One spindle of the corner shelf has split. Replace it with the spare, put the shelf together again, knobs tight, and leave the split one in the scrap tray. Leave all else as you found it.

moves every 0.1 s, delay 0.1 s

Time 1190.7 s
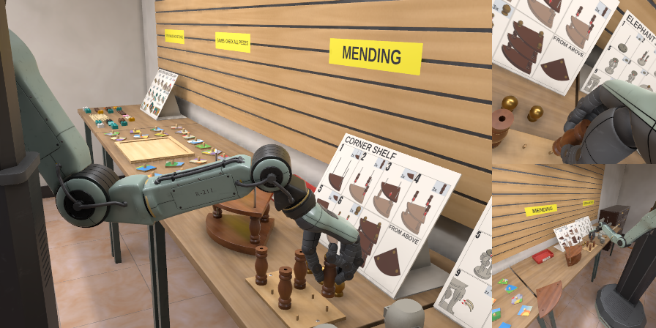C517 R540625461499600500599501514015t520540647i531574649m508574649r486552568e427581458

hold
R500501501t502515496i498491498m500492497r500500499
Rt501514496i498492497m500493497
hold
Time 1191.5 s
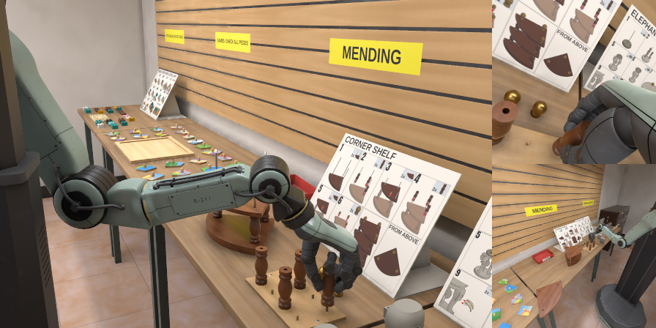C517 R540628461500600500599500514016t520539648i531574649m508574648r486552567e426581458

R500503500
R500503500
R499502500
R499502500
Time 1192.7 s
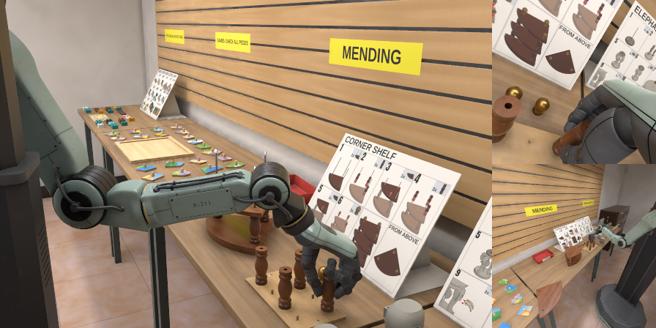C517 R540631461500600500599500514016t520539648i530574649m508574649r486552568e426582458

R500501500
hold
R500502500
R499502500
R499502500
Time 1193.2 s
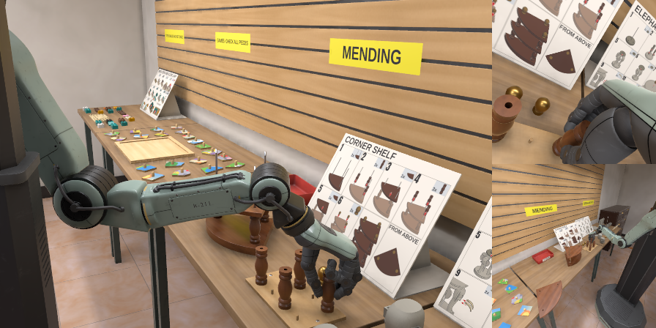C517 R541632461500600500599500514016t520539648i530574649m508574649r486552568e426582458

R500502500
hold
hold
hold
Rt501507498i499496499m500497499
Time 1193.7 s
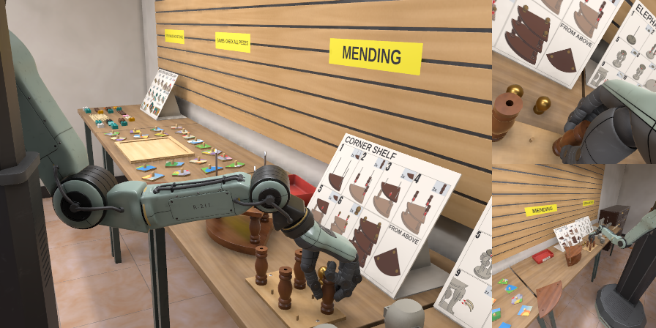C517 R540633461500600500599500514016t520539648i530574649m508574649r486552568e425582458

Rt499500500i500499500m500499500
Rt500499500i500501500m500501500
hold
Rt501500500i500501500m500502500
Rt500499500i500501500
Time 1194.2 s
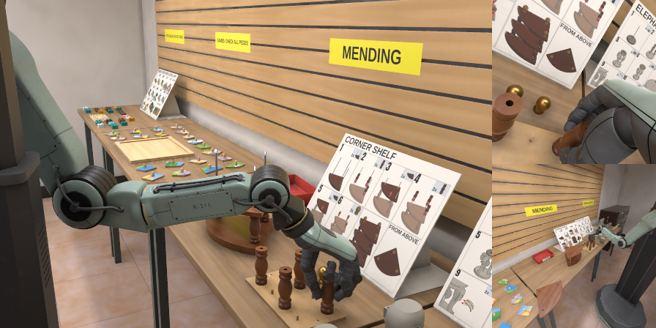C517 R540633461500600500599500514020t520536648i531576649m508575649r486552568e425582458

Rt500495500i500505500m500505500
Rt500490500i500511500m500510500r500498505
Rt500488500i500513500m500512500r500499506
Rt500490500m501510501r500499506
Rr500499506
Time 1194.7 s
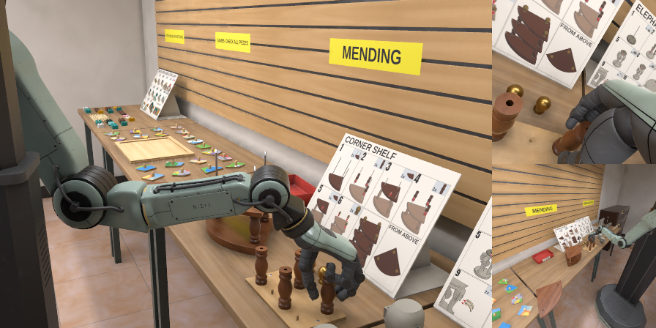C517 R540633461500600500599500514039t520527648i531586650m508585649r486551572e425582458

Rr500498505
Rr500498504
Rr500499503
hold
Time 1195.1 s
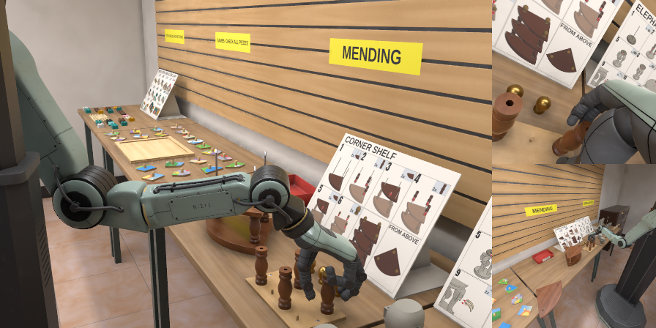C517 R540633461500600500599500514050t520522648i531590650m508590650r486548579e425582458

hold
R500486500
R500473500
R500468500
R499469500
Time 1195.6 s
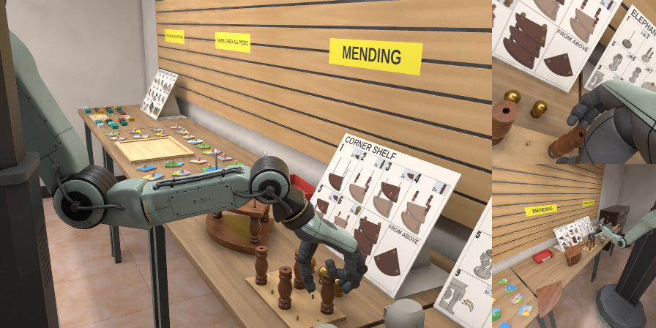C517 R540627461501600500599500514050t520522648i531590650m508590650r486548580e426581458

R500468500
R500471501
R498482504498497500500
R494494509495493499500
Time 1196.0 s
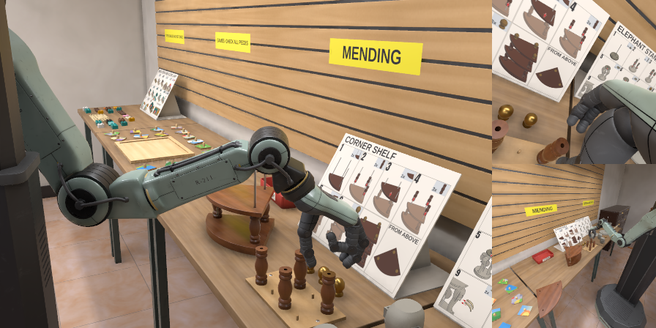C517 R540613461501600500599499514050t520522648i531590650m508590650r486548580e428580458

R489499515492489499500
R485500520491487498500
R484499520490486497500
R483498520489485498500
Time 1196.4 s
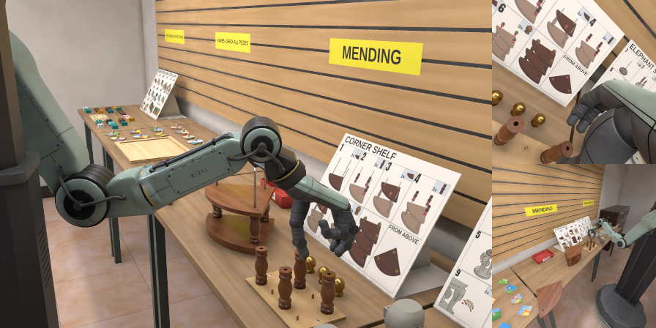C517 R536612467504599489596499529050t520522648i531590650m508590650r486548580e425582460

R483497519489485498500
R483497518490485497500
R484496518490485497500
R484496517490486498500
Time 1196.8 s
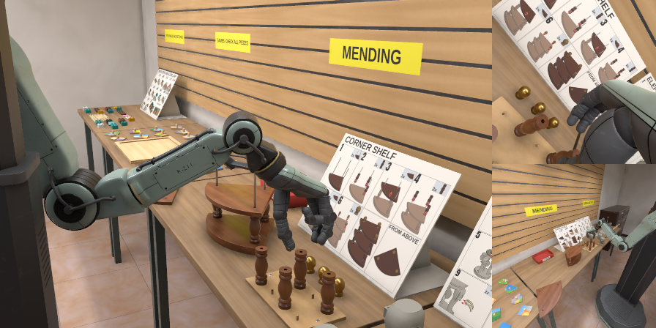C517 R529610474513596475587501550050t520522648i531590650m508590650r486548580e417585464

R483496516489486498500
R483494516489485497500
R482494516490485497500
R482494515490486497500
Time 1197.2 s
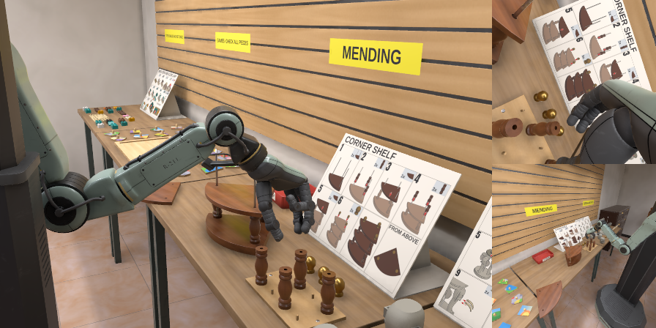C517 R521608481525589463573507568050t520522648i531590650m508590650r486548580e411588466

R481494514489486497500
R481493513489486497500
R481493512489486497500
R481492512490486496500
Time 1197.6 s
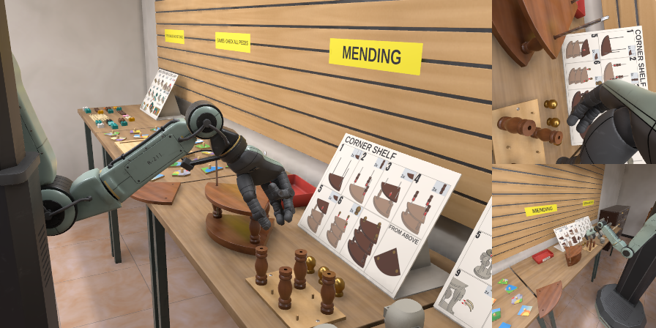C517 R514604487539581456557516580050t520522648i531590650m508590650r486548580e404590467

R481492512490486496500
R482493512489486496500
R484494511489486496500
R485495510489487496500
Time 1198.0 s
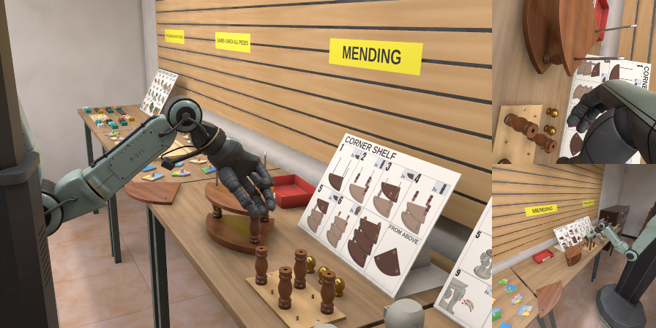C517 R506600492555570454540527588050t520522648i531590650m508590650r486548580e396591467

R486495510489487496500
R486496510489486496500
R487497510489486496500
R488499511489487495500
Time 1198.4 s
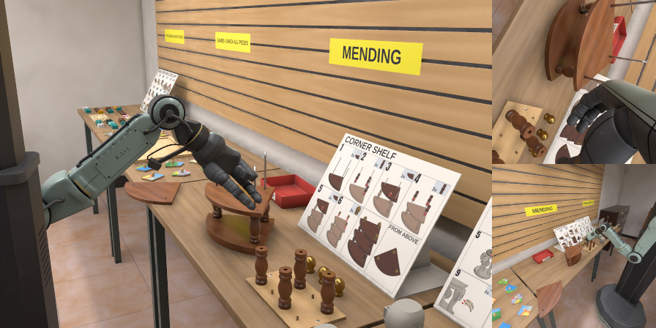C517 R500598497569558456523540589050t520522648i531590650m508590650r486548580e389592466

R489499512489487495500
R489500512489486495500
R490500512489486495500
R492501511489487495500
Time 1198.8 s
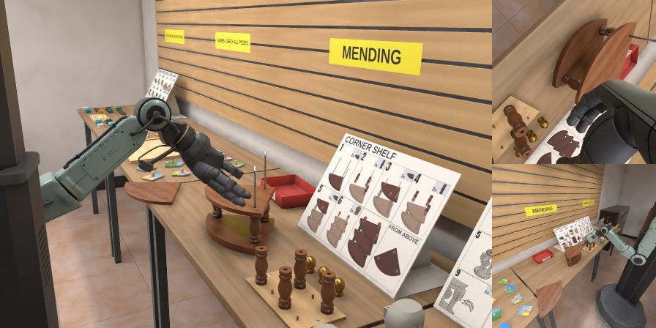C517 R495597503582545463508554584050t520522648i531590650m508590650r486548580e383593464

R493503511489487494500
R493504512489486494500
R493505513489486494500
R493506513489487494500
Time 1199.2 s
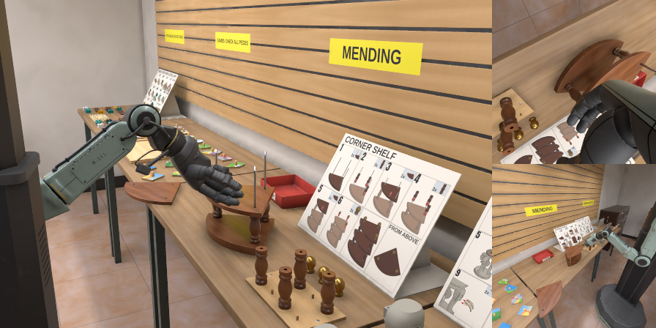C517 R492597508592531475497568574050t520522648i531590650m508590650r486548580e378593461

R493506513489487494500
R492506513490487494500
R491506513489487494500
R490505514489487494500
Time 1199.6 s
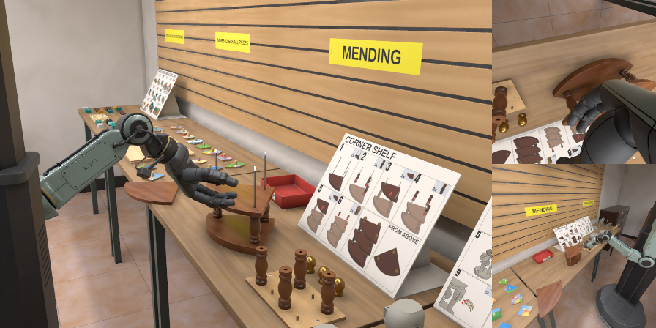C517 R489599515598519490491580560050t520522648i531590650m508590650r486548580e374593457

R490505514490486493500
R490505513490486493500
R489505513489487493500
R488505514489487493500
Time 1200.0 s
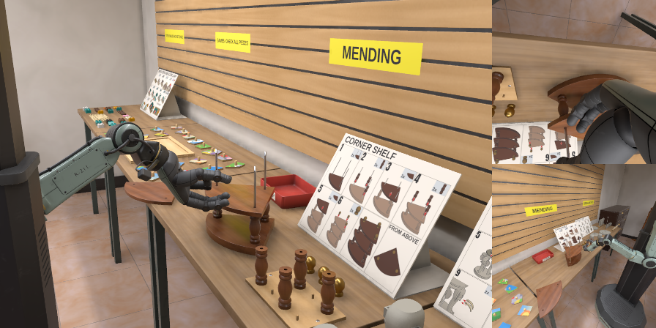C517 R485601522599508508489589543050t520522648i531590650m508590650r486548580e370592453

R487506513490487493500
R487506513490487493500
R486507513490486492500
R486508513490486492500
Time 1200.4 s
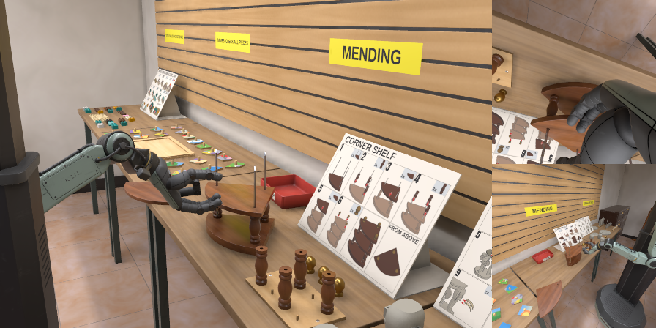C517 R479603529596500527493596526050t520522648i531590650m508590650r486548580e367592449

R486508513490487492500
R486510513490488492500
R487517513491489493500
R490525512493491495500
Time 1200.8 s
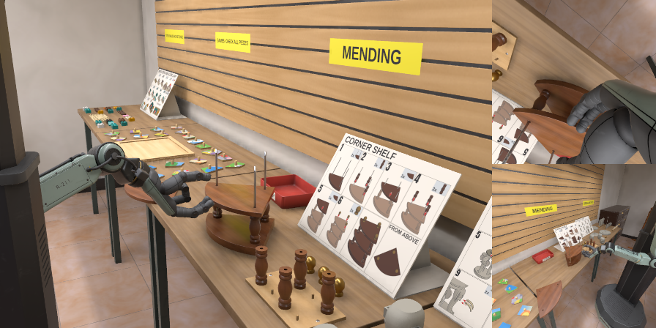C517 R472607535588494546502599510050t520522648i531590650m508590650r486548580e365591444

R494526509497495497500
R497523506499498499500
R499513503
hold
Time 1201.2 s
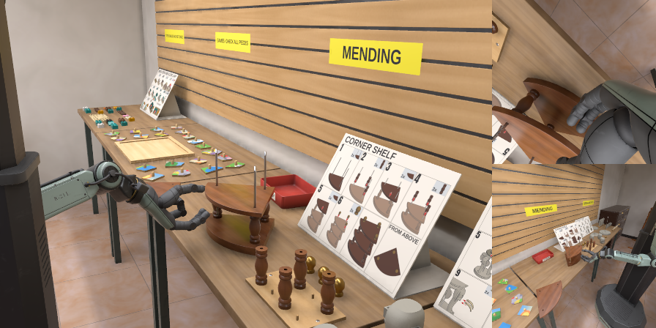C517 R469617540584492554507600504050t520522648i531590650m508590650r486548580e365591443

hold
R504500502t500501500i500499500m500498500
R508500504t500504500i500496500m500497500
R513500506t500512499i499495500m499494499r500500498
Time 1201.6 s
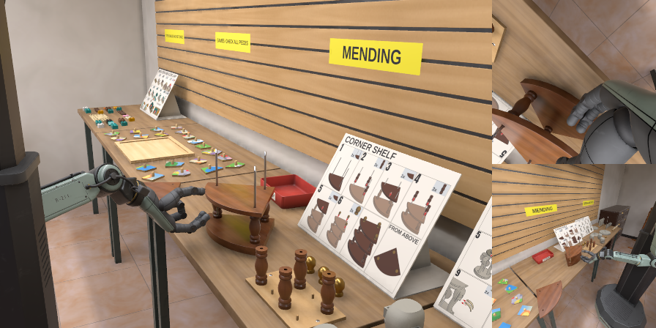C517 R470618540584492554507600504049t520522648i531590650m508590650r486548580e366591444

R517501508t500500501i500500501m500499500r501500500
R519501508t500501500i500499500m500499500r501500500
R519500508t500497500m500501500r500500501
R515500506t500499500i500499500
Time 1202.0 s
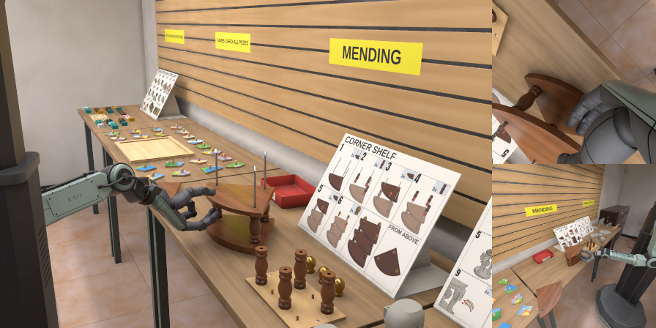C517 R477619544584492554507600504042t520526649i530587650m508586650r487548579e369592450

R510500505
R505500503
hold
hold
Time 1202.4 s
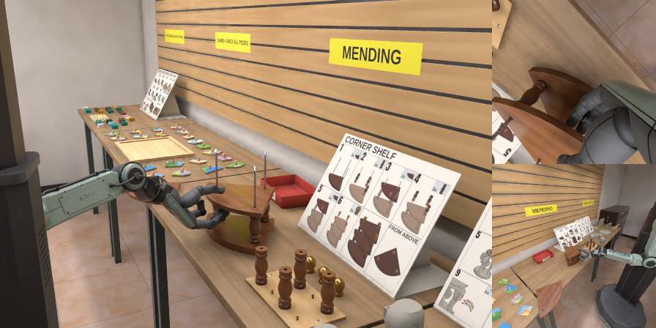C517 R482619546584492554507600504043t520525649i531587650m508586649r487548580e372593454

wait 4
R499501500
hold
R500500500
hold
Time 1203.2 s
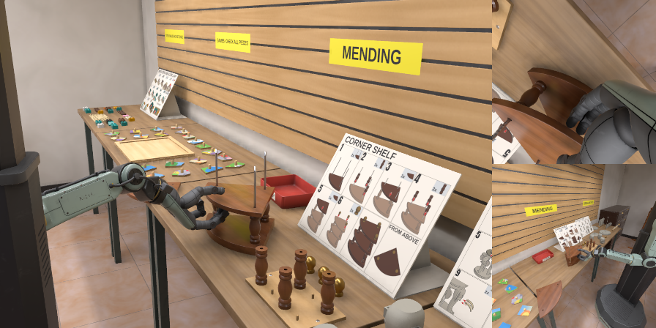C517 R481619546584492554507600504043t520525649i531587650m508587649r487548580e372593453

Rt500502500i500498500m500499500
Rt500505500i500495500m500496500
Ri500495500
Rt500504500i500495500m500496501
Rt500504500i500495500m500496500
Rt500504500i500495500m500495500
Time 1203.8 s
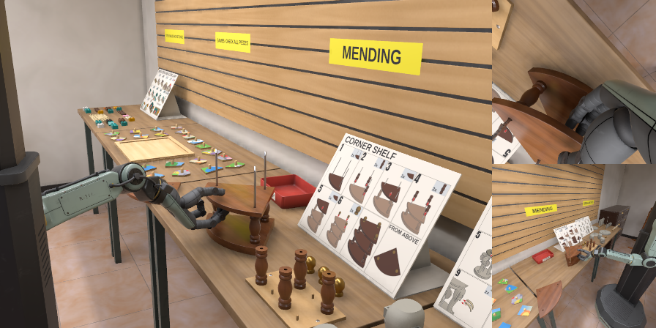C517 R481619546584492554507600504033t520530649i531581650m508583650r487548580e372593454

Rt500504500i500494500m500495500
Rt500504500i500494500m500495500
Rt500504500i500494500m500495500
Rt500504500i500494500m500495500
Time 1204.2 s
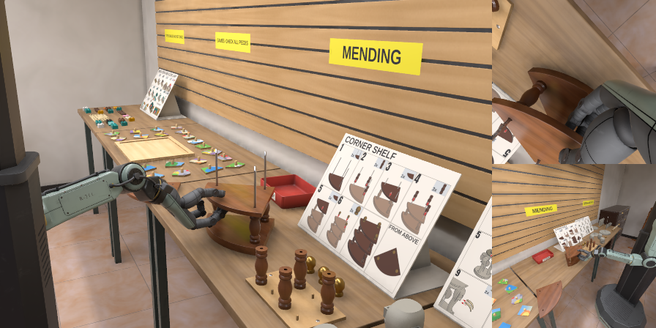C517 R481619546584492554507600504022t520535649i531574650m508577650r487548580e372593454

Rt499504500i500494500m500495500
Rt499504500i500494500m500495500
Rt500505500i500494500m500495500
Rt500500499i500499499m500495500
